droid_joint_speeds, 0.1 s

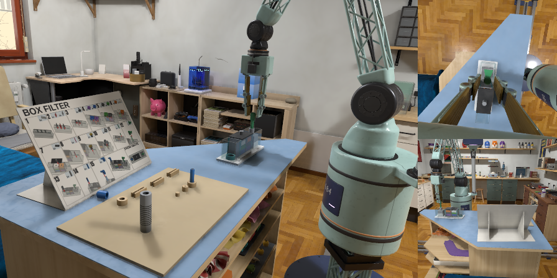R joints 47 16 135 -1 29 83, 361 -361 180, -1 0 -100, -78 63 1, 42. Torso joints 31. Base. Camera 751 1014 465, -14 -95 -29, -99 13 6

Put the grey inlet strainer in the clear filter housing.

[-0.05, -0.19, -0.09, 0.01, 0.28, 0.03, 0.73, 0.000, 0.000, 0.000, 0.00]
